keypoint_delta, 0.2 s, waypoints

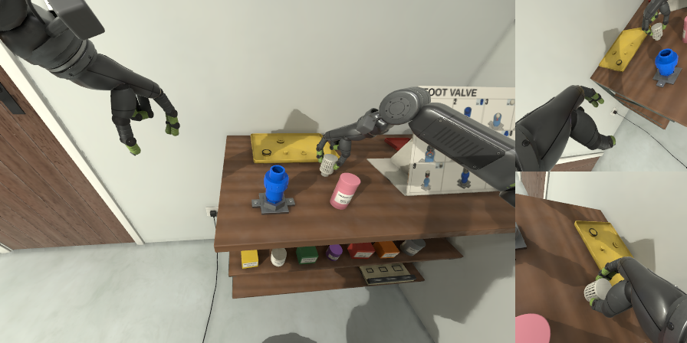R 233 298 438, 0 100 0, -60 0 80, 34, tips 16 22 125, 24 70 125, 6 71 125, -10 43 56, -22 42 51. L -192 159 299, 0 100 0, -38 0 -92, 70, tips 15 -5 125, 24 -89 126, 6 -90 125, -10 -40 66, -21 -39 59. Base. Head -8 22. Camera 1192, 2 62 79, 100 -4 0

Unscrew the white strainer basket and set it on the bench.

R501502499490501513508501489t502529492i499485496m500487495r500500500l500500500 L500500500499500496502500504t500500500i500500500m500500500r500500500l500501500
